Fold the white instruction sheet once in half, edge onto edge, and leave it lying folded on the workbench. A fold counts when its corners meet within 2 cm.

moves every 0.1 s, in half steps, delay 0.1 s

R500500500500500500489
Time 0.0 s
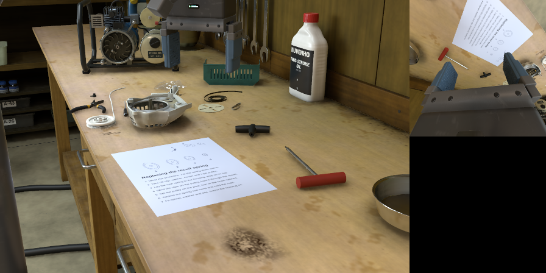C520 R498544445500600500408500540094

R495512509500510500500
R488528522500524500478
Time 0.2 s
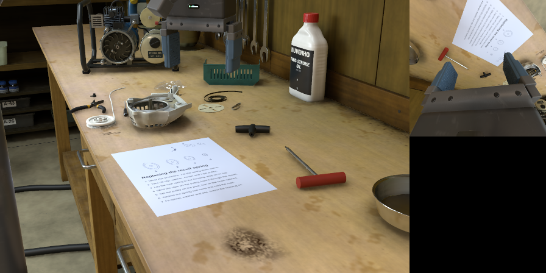C520 R497545446500600500409500542094

R483544532500534500500
R481554531500538500468
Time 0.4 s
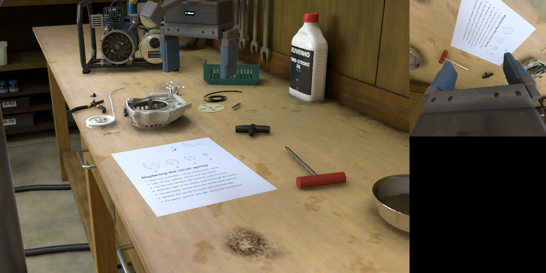C520 R495549449500600500415500553086

R481560531500538500500
R483564530500538500480
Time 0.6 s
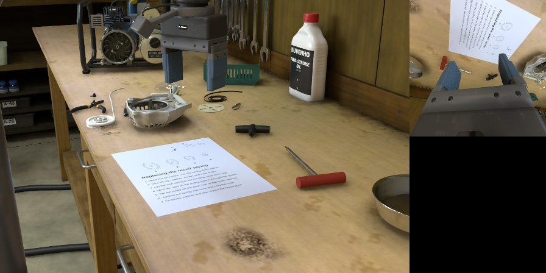C520 R493556452500600500424500565068

R486574526500538500500
R488580522502536500500
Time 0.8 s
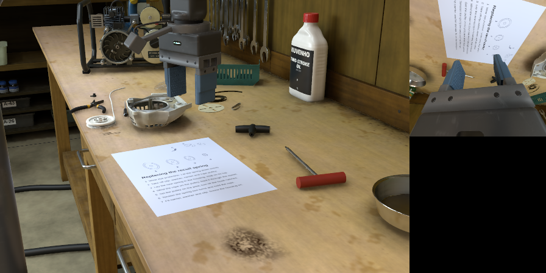C520 R492564455500600500434500575057

R489588519502536500500
R491594517500538500500
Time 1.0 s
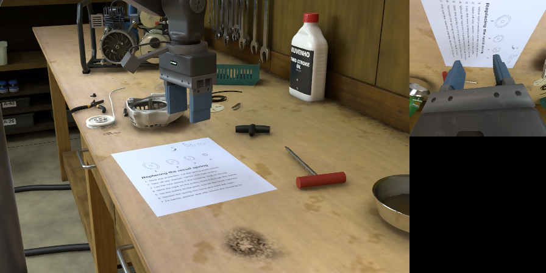C520 R491573457500600500444500583057

R494594511500530500500
R497588506500518500500
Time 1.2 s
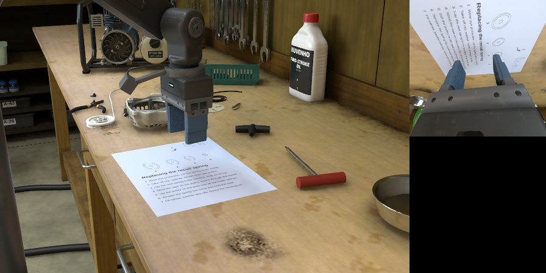C520 R490583459500600500455500589057

R498562502500508500500
R498528500
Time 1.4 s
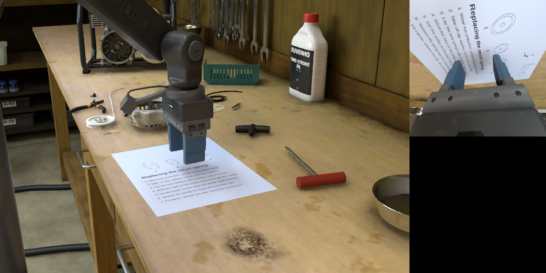C520 R490591459500600500458500591057

hold
hold
